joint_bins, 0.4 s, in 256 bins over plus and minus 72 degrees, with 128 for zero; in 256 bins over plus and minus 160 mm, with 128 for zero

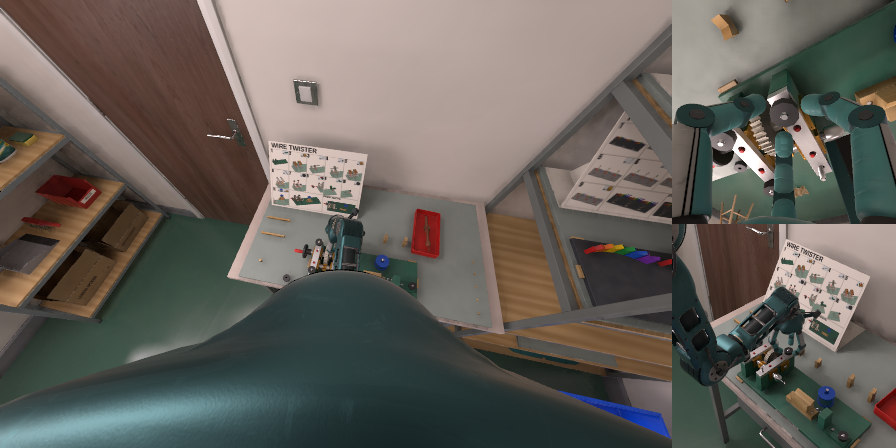R joints 3 3 100 19 -67 150, 461 17 130, 0 0 -100, -90 -43 0, 39, tips 0 -28 152, 24 14 152, -24 14 152. Torso joints 841. Base. Camera 96 4 919, 50 3 -87, 7 -100 0

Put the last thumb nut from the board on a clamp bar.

128 128 131 133 122 120 67 128 128 128 128 128 128 128 128 128 128 128 128 128
